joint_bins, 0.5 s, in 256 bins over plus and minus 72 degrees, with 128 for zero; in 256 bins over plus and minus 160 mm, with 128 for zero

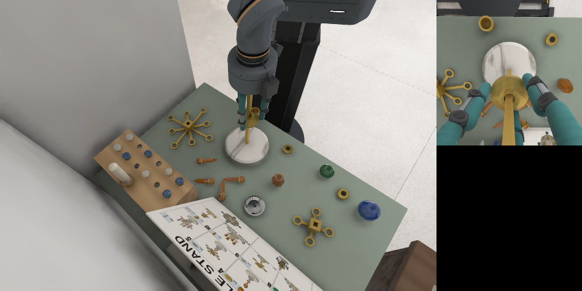R joints -35 74 34 136 -3 11 -54, 395 -73 172, 0 0 -100, -24 97 0, 54. Torso joints 876. Base. Camera 792 -33 706, -48 -17 -86, -21 97 -7

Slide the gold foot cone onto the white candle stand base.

128 128 129 128 128 128 128 175 128 128 128 128
